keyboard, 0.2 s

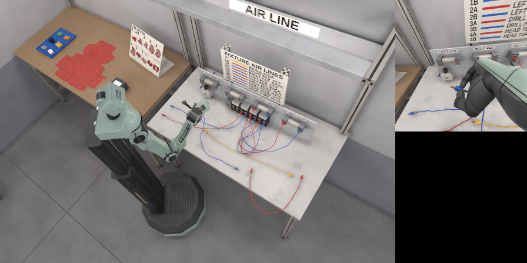R -255 1659 1166, -42 78 47, 80 7 59, 1, tips 23 41 129, 25 67 131, 8 54 76, -13 51 68. Base. Camera 1925, -13 86 50, 99 15 0

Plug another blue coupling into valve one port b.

> d30 r6 s15 i1 e7 l1 x1 thumb 0 3 -2 index 0 -2 -1
